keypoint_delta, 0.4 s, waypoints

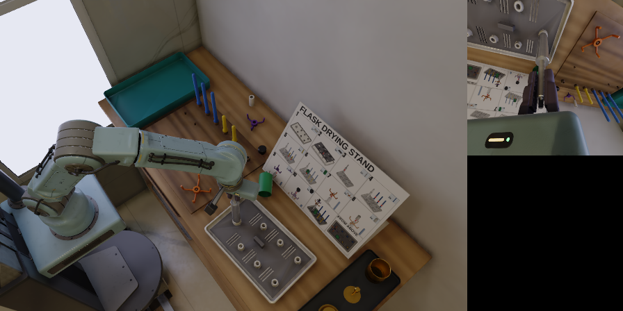R -51 934 460, 0 100 2, -94 0 35, 11. Base. Camera 1145, -4 84 54, 100 5 0

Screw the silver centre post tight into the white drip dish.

R504500501480500492519500506 B500500500
